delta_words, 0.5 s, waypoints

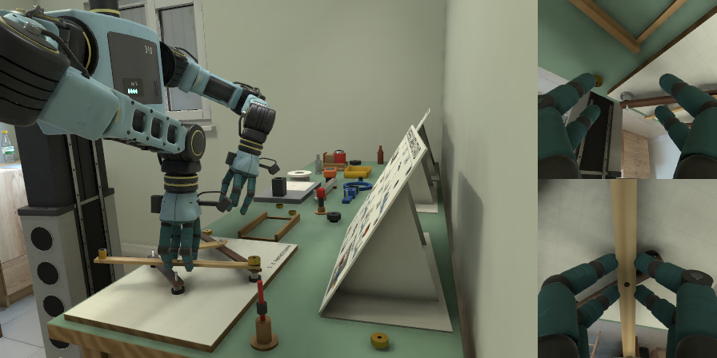R -178 283 669, -9 99 -5, -2 -6 -100, 12, tips 19 -15 129, 19 13 129, -19 13 129, -19 -14 129. L -104 248 936, -35 93 -12, 34 0 -94, 60, tips 19 38 131, 19 -38 131, -19 -37 132, -19 38 131. Base. Camera 326, -1 20 98, 100 5 0

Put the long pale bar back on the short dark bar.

R left 1 up 2 near 10 ccw 4 tipleft 1 close 12t500518491i500471482m500471482r500532481 L right 0 open 1t500500500i500500500r500500500 B500500500
